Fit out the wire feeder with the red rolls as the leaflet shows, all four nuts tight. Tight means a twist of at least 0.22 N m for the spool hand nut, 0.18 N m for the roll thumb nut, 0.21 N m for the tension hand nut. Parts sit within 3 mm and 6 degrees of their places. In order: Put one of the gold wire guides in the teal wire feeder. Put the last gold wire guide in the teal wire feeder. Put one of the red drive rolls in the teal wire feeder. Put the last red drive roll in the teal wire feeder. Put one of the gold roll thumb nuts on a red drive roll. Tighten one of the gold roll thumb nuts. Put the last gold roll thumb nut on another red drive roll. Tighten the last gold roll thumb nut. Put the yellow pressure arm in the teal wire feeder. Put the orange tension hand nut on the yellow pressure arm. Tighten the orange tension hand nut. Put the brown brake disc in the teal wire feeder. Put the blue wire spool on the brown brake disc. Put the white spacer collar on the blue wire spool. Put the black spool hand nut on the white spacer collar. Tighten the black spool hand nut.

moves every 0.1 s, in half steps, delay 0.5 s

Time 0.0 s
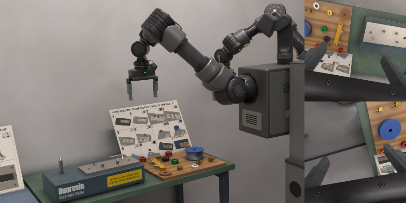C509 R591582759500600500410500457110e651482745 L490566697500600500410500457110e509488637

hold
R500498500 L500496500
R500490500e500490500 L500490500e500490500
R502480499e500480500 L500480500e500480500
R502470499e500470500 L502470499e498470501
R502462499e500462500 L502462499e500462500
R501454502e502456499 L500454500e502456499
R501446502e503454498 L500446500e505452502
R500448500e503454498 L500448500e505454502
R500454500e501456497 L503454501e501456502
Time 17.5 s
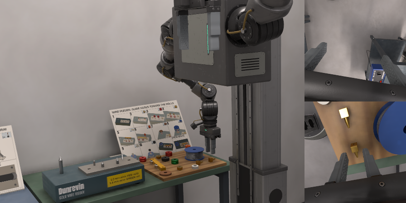C509 R567643731499600500453500588031e523535753 L525504464500600500541500409110e586426482

R499530498499496498500
R497530499500496500500
R499526498
R500518500
hold
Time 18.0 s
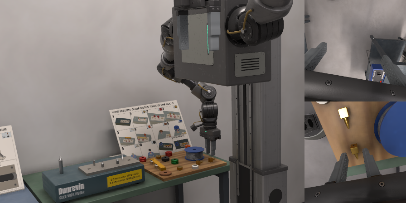C509 R567645731500600500453500588031e523537752 L525504464500600500541500409110e586426482

R500502500
hold
R500500500500500500470
hold
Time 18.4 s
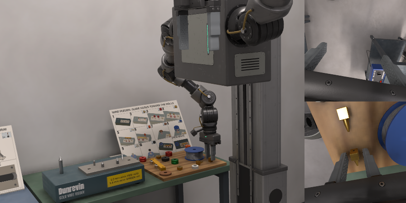C509 R567652731500600500450500587031e524540750 L525504464500600500541500409110e586426482

hold
hold
hold
hold
hold
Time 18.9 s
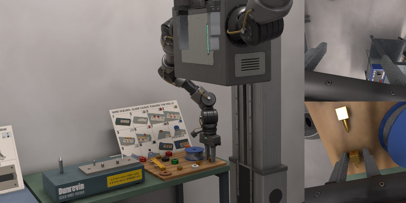C509 R567653731500600500450500587030e524541750 L525504464500600500541500409110e586426482

hold
R497482499500502500500
R491462496500508500500
R470452491500526500500
R447456483500548500500
R430460477500562500500
R421464473500570500500
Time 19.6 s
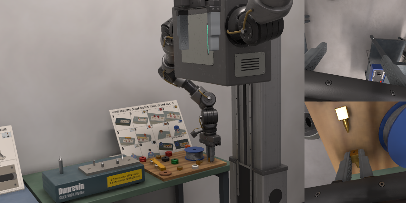C509 R567652731500600500450500587015e524541750 L525504464500600500541500409110e586426482

R418468472500574500500
R418470472500574500500
R419474469500574500500
R419476469500574500500
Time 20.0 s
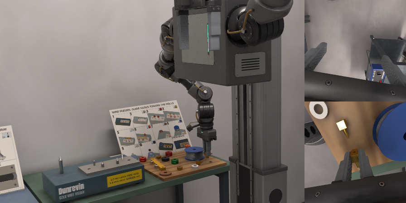C509 R561644729500600500468500595015e519534753 L525504464500600500541500409110e586426482

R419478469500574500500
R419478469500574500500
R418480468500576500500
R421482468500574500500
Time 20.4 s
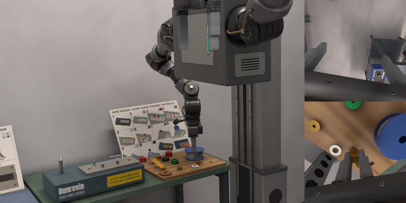C509 R544637723500600500519500598015e509525755 L525504464500600500541500409110e586426482

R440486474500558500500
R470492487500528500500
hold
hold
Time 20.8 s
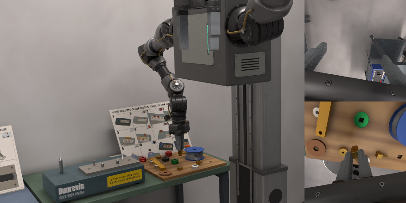C509 R527632717500600500567500575000e499517755 L525504464500600500541500409110e586426482

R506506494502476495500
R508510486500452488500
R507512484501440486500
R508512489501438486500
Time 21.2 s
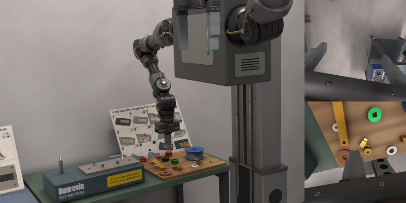C509 R515629712500600501590500543000e494513755 L525504464500600500541500409110e586426482

R507510492501438486500
R505510493503438485500
R505510493503440485500
R505510493501440486500
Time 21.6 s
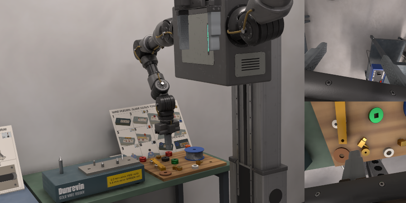C509 R516630710505600501578495562000e493515754 L525504464500600500541500409110e586426482

R505510493500438484500
R503512494503440485500
R503512496503440485500
R503512496501440486500
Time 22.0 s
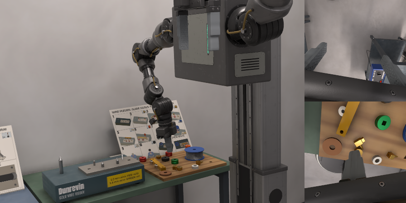C509 R517632708513599506547489587000e492520752 L525504464500600500541500409110e586426482

R503510498501440486500
R505512497503440485500
R503512496503438485500
R502514495501438486500
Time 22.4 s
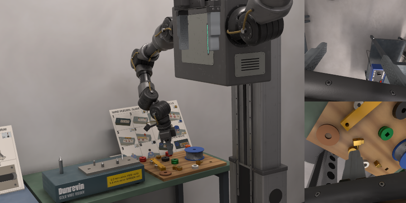C509 R518635707519597514504485599000e490528748 L525504464500600500541500409110e586426482

R503514496501440486500
R503514498501440486500
R503516498501440486500e479540450
R503520498504440486500e464538442
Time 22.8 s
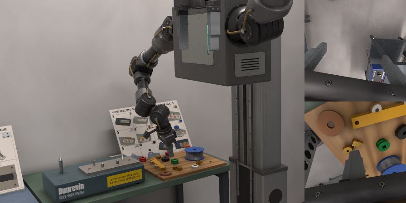C509 R519637707521595524460486591000e488537742 L525504464500600500541500409110e586426482

R499524498503446489500e467532445
R499526498501456490500e485526460
R502530499501474493500
R503530501
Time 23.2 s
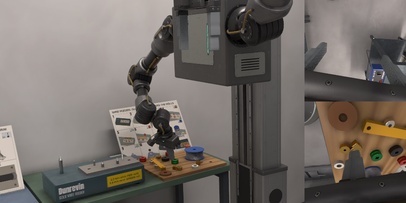C509 R519640706517592534420493559000e485548732 L525504464500600500541500409110e586426482

R503528501
R500524500
R499518498
R499512498500500500514
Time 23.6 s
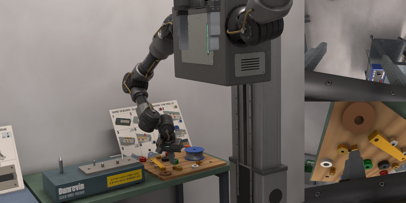C509 R519645705511591540405499530000e480553724 L525504464500600500541500409110e586426482

R503506498
R504502500500500500526
R506500499
hold
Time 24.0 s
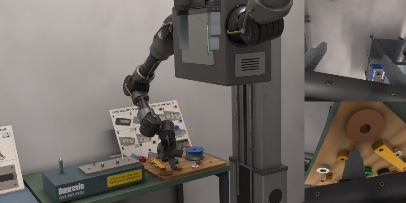C509 R519651705511591541403500526000e482555722 L525504464500600500541500409110e586426482

R503498498
hold
hold
hold
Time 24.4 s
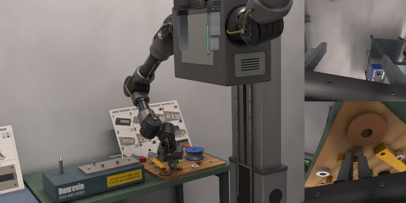C509 R520652705511590541403500526018e482556722 L525504464500600500541500409110e586426482

R503500505506500499497
R502498508514500497500e490520465
R502496508518500495500e484526451
R498496505518500495500e485526449
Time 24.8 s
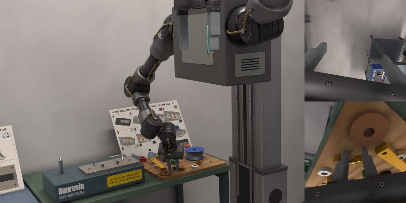C509 R520652705511591541403500526026e482556722 L525504464500600500541500409110e586426482

R502498503519500494500e482524443
R501498506520500496500e477520437
R502500508520500496500e473516435
R499500507518500495500e475514438
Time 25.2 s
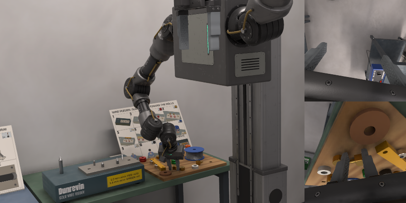C509 R521652706512588546403500526023e481559716 L525504464500600500541500409110e586426482

R499500507514500497500e481508453
R500500509511500499500
R502500508e493502483
R502502508e491498489
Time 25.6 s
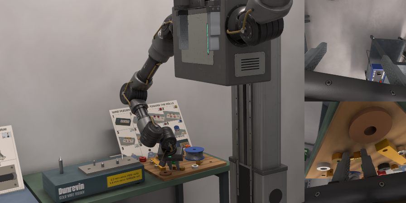C509 R521651707515581556403500526023e478563707 L525504464500600500541500409110e586426482

hold
hold
R500500500
R500500500500500500477
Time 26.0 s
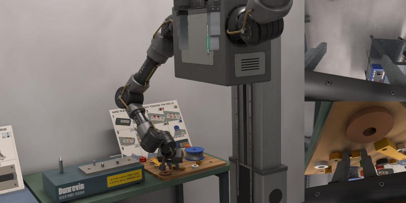C509 R521651708517575564403500526023e474565698 L525504464500600500541500409110e586426482

hold
hold
hold
hold
hold
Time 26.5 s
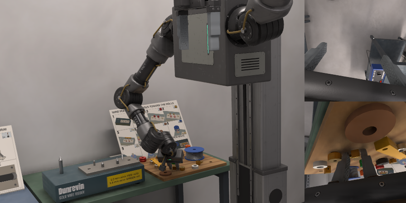C509 R521652709517574565403499526023e473564696 L525504464500600500541500409110e586426482

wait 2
R497482499e485492494
R496462497e470482487
R487446493497498499500e454468482
R478436489492496498500e441454480
R463428484482492496500e427432488
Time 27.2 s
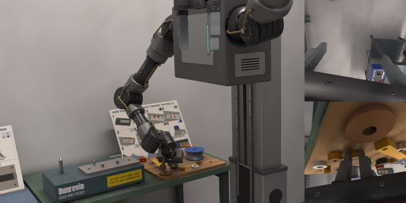C509 R521652709517574565403499526015e473564696 L525504464500600500541500409110e586426482

R452426479475490496500e429414512
R443432475469488494500e444404547
R439440472465488494500e465398581
R436450471465486494500e489400609
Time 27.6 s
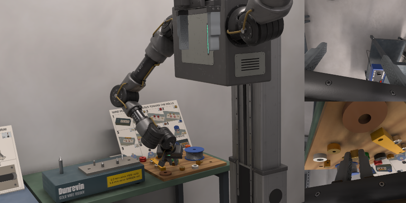C509 R520645709517575564403500526015e468561694 L525504464500600500541500409110e586426482

R433456471463486495500
R433464471466488496500
R432468469464488497500
R432472469463486495500
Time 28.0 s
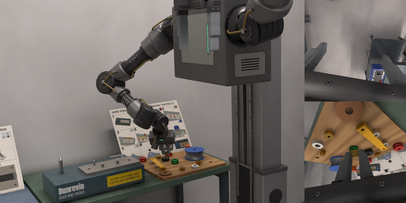C509 R509629704515586549402507517015e452539702 L525504464500600500541500409110e586426482

R432474469463486495500
R430476468463486495500
R428478469463486495500
R430482468463486495500
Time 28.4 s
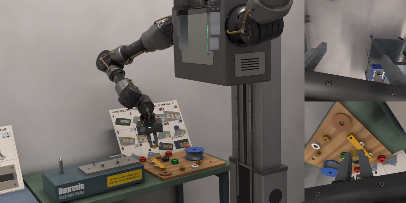C509 R497621698514594530401513506015e455524720 L525504464500600500541500409110e586426482

R430484468464488497500
R430486468464488497500
R430490468464486497500
R430494468465486494500
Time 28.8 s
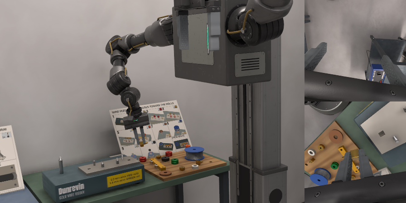C509 R483615692516599506402516492015e465510737 L525504464500600500541500409110e586426482

R430496468465486494500
R430498468466488496500e473506476
R430502465464488497500e466512468
R429506466463486495500e457518455
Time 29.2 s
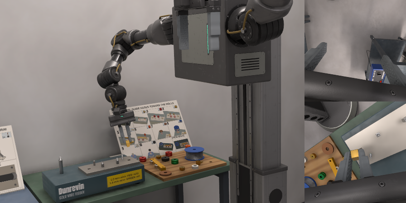C509 R468611685519596482404515479015e470505742 L525504464500600500541500409110e586426482

R432512469465486494500
R432518469466488496500
R438526470470490496500
R450530475478492498500
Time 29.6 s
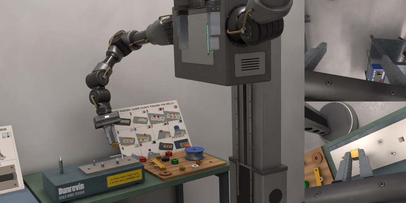C509 R453611678526588460407512466015e466505739 L525504464500600500541500409110e586426482

R460534481488496500500
R474536487496498500500
R483534491
R491528496
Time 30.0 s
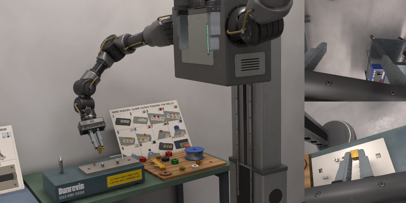C509 R437614671534572440412503453015e455514725 L525504464500600500541500409110e586426482

R496522500
R500512500
hold
hold
